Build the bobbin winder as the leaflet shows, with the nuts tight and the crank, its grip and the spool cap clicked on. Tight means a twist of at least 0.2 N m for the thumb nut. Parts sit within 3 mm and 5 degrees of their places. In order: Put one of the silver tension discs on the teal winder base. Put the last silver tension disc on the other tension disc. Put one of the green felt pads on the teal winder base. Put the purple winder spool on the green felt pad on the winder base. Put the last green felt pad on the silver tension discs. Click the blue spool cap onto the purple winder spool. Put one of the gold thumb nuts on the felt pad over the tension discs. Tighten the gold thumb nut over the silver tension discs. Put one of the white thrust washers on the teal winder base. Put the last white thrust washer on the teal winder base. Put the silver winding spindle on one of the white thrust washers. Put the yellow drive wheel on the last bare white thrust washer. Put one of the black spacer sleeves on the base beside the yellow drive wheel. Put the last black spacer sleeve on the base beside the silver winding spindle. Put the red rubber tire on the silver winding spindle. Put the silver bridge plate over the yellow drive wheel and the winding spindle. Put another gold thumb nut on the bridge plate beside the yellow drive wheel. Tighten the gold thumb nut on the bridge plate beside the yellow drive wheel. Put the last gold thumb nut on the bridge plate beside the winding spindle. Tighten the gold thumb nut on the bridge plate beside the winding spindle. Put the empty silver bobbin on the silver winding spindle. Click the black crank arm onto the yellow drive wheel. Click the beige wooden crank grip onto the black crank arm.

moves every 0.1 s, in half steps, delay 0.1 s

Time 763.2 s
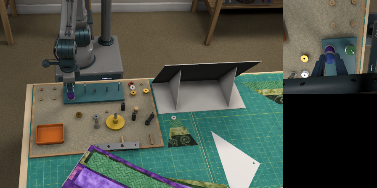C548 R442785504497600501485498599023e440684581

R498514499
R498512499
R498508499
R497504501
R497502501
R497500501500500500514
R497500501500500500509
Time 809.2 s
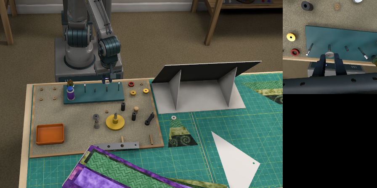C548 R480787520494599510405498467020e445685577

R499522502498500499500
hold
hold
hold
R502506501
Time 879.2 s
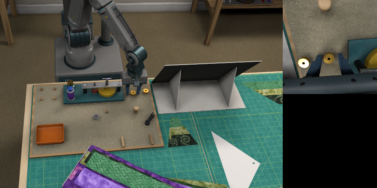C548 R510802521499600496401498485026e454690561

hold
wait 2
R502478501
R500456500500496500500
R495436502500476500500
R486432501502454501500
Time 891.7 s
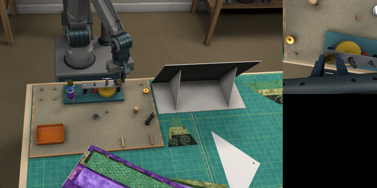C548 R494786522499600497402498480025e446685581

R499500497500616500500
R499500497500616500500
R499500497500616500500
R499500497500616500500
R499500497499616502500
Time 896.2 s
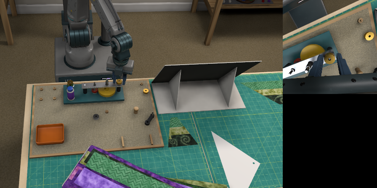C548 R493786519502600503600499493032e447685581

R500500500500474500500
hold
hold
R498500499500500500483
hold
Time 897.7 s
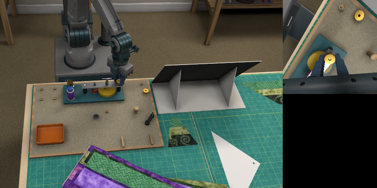C548 R492786520503600501568499426025e447685581

R500498500500616500500
R500498500500616500500
R500500500500616500500
R500500500500616500500
R501500498500616500500
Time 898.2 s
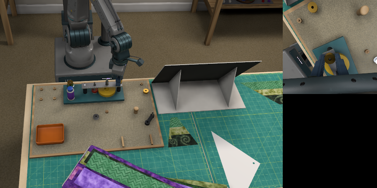C548 R493786522502600497460499408025e447685581

R501500498500616500500
R501500498500616500500
R501500498500616500500
R501500498500616500500
R501500498500616500500
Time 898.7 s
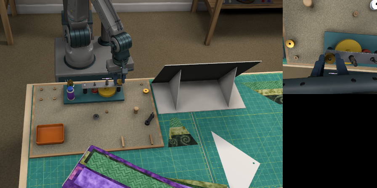C548 R494786522499600497400499490025e447685581

R501502498500616500500
R499502497500616500500
R498502499500616500500
R498502499500616500500
R498502499502616501500
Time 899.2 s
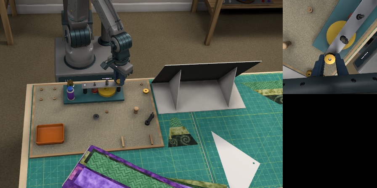C548 R495786521497600499434499575025e447684581

R498502499502616501500
R498502499500616500500
R498500499500616500500
R498500499500608500500
R498500499500568500500
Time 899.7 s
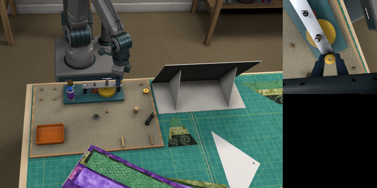C548 R494787519498600503542498591025e447685581

R498500499500526500500
hold
hold
R498500499500500500514
R498500499500500500507
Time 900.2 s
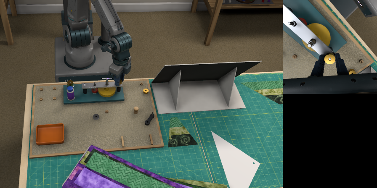C548 R494787519498600503552498585025e447685581

hold
R500500500500498500500
R500500500500490500500
R500500500500452500500
R502498501500410500500
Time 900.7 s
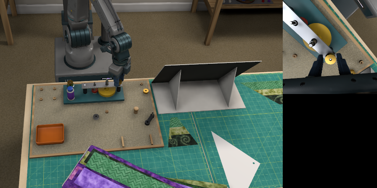C548 R494787519498600503540498592032e447685581

R502498501500390500500
R500498500500386500500
R499500497500384500500
R501500498500384500500
R500502500500384500500
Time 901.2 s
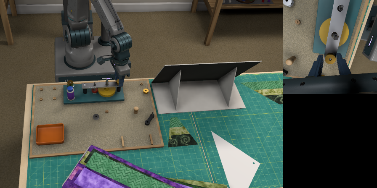C548 R495786520497600500441498581032e447685581

R500500500500384500500
R500500500500384500500
R500500500500384500500
R500500500500384500500
R499498502500384500500
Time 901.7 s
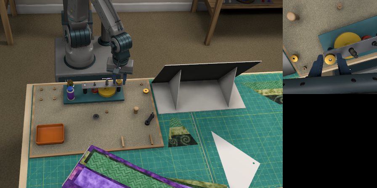C548 R494786521499600497401498488032e447685581

R499498502500384500500
R500500500500386500500
R500502500500386500500
R500502500500384500500
R499500502500384500500
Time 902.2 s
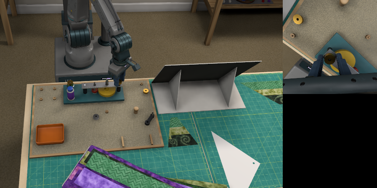C548 R493787521502600497461499408032e447685581

R497500501500384500500
R498500499500384500500
R498500499500384500500
R500500500498384499500
R500500500498384499500
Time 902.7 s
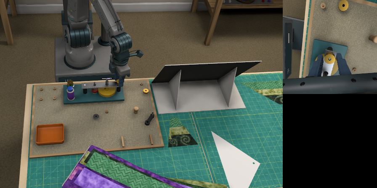C548 R492787520504600501553499415032e447685581

R500500500500384500500
R500500500500386500500
R500500500500386500500
R500498500500392500500
R501500498500430500500
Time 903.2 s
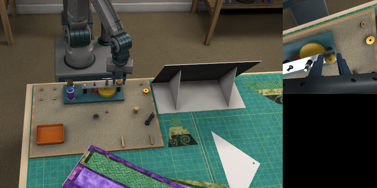C548 R493786519501600504599498512032e447685581

hold
R498500499500496500500
hold
hold
R500500500500500500483
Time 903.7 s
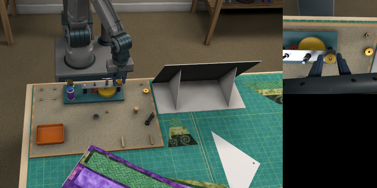C548 R493787519501600504597498524032e447685581

hold
hold
hold
R497500501500508500500
R497500501500548500500
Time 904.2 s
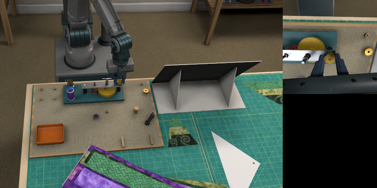C548 R493787519501600504597498522025e447685581

R499500502500590500500
R499500502500612500500
R499500502500616500500
R501500503500616500500
R502502501500616500500
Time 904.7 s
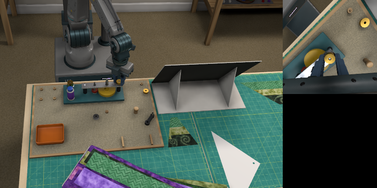C548 R492787520504600502582498442025e447685581

R502502501500616500500
R502502501500616500500
R503502499500616500500
R503502499500616500500
R504502497500616500500
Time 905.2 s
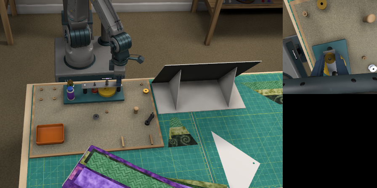C548 R492787521503600498490498401025e447685581

R504502497500614500500
R504500497500614500500
R504500497500616500500
R505500496500616500500
R503500495498616499500
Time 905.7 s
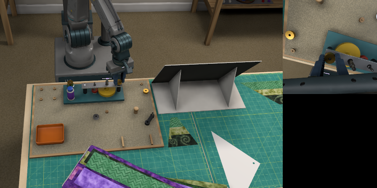C548 R494787522499600497405498470025e447685581

R503500495498616499500
R502500497498616499500
R500498496498616499500
R500498496500616500500
R500498496500616500500
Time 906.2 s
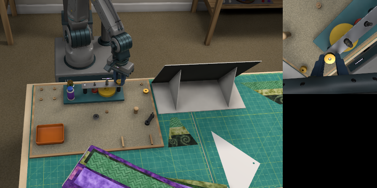C548 R495787521497600500427498568025e447685581

R500500496499616502500
R497500496499616502500
R497500496500616500500
R497500498500616500500
R497500498500608500500
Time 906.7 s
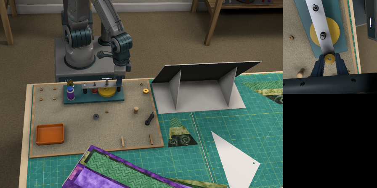C548 R494787519498600503523498597025e447685581

R498500499499568502500
R498500499499526502500
hold
hold
R498500499500500500514
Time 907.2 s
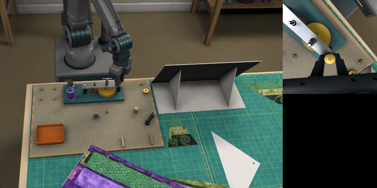C548 R494787519498600503551498586025e447685581

R498500499500500500507
R498500499500492500500
R500500500499454502500
R500500500500412500500
R500502500500388500500
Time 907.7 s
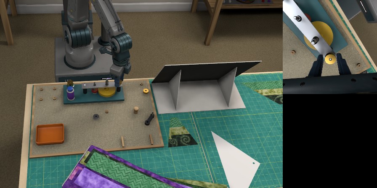C548 R494787519497600503522498598032e447685581

R500502500500384500500
R502500501500384500500
R500498500500384500500
R499498502500384500500
R499498502500384500500
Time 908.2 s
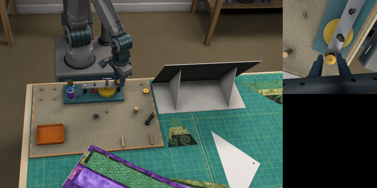C548 R495787520496600499433498574032e447685581

R500500500500384500500
R498500499500384500500
R500500500500386500500
R500500500500386500500
R500500500500384500500
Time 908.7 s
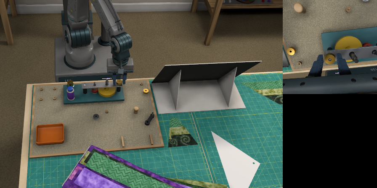C548 R494787522499600496405498468032e447685581

R500500500500384500500
R499500502500384500500
R499498502500384500500
R499498502500384500500
R500500500499384502500
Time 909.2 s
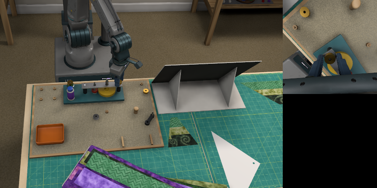C548 R492787521503600498482498402032e447685581

R500500500499384502500
R500500500500384500500
R498500499500386500500
R498502499500386500500
R500502500500384500500
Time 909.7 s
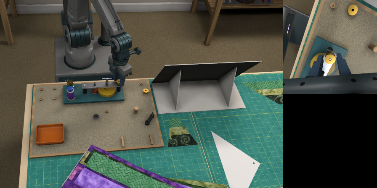C548 R492787520503600501576498435032e447685581

R500500500500384500500
R500498500500384500500
R500498500500392500500
R500500500500432500500
R500500500500474500500
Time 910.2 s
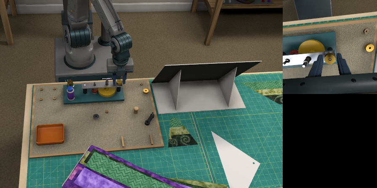C548 R493787519501600503598498522032e447685581

hold
hold
R500500500500500500483
hold
hold
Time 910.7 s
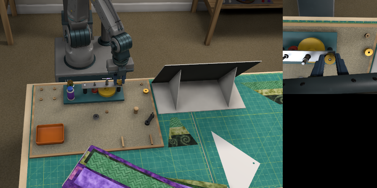C548 R493787519501600504597498524025e447685581

hold
R500500500500508500500
R500500500500546500500
R498500499500588500500
R500500500500608500500
R500500500500612500500
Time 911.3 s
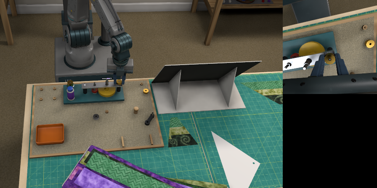C548 R492787520502600503598498482025e447685581

R500500500500614500500
R500500500500614500500
R498500499500612500500
R498500499500612500500
R498500499500614500500
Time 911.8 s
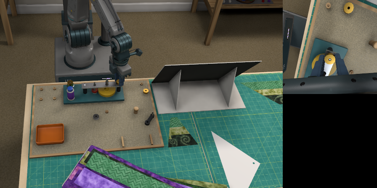C548 R492787521504600500545498411025e447685581

R498500499500614500500
R500500500500612500500
R500500500500612500500
R500502500500614500500
R501502498500614500500
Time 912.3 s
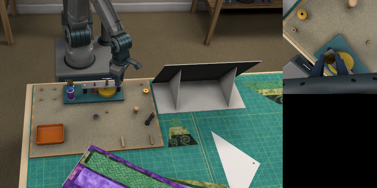C548 R493787522502600497446498416025e447685581

R500502500500612500500
R500502500500612500500
R500502500500614500500
R500502500500614500500
R500502500500612500500
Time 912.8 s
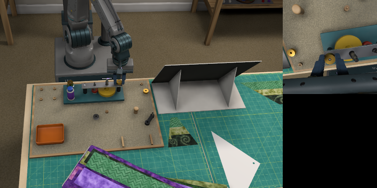C548 R494787521498600497401498514025e447685581

R500502500500612500500
R500502500500614500500
R500502500500614500500
R500502500500612500500
R499502497500612500500
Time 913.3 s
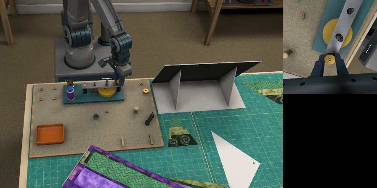C548 R495787520496600500461498592025e447685581

R498502499500614500500
R498502499500608500500
R501500498500568500500
R501500498500526500500
hold
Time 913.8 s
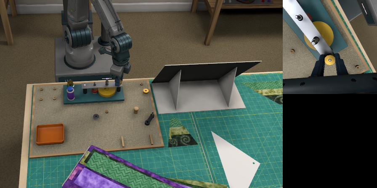C548 R494787519497600503539498592024e447685581

hold
R501500498498524499500
R500500500498544499500
R500500500500536500500
R498500499500516500500
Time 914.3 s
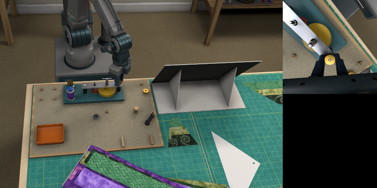C548 R494787519498600503555498583024e447685581

hold
hold
R498500499500502500514
R498500499500502500510
hold
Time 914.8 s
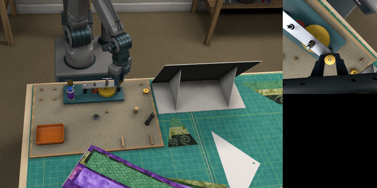C548 R493787519499600503557498582038e447685581

hold
hold
hold
R500476500500496500500
R503456499501486498500
R512462500498458495500
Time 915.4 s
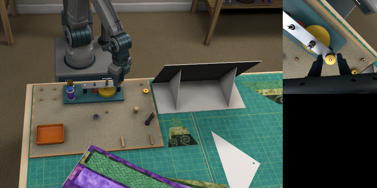C548 R493784519499600503556498583034e446684583

R522484501498428492500
R529500502498414492500
R530506501496410491505
R529508502493410492500
R528508504492410491496
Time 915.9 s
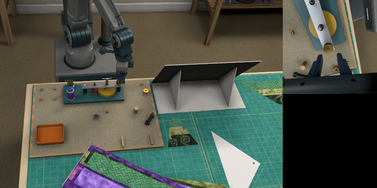C548 R500781520504600501491499600039e446684583

R528508504492410491500
R527508501489410491500
R527510501487412490500
R525510505487412490500
R526508503484412491500
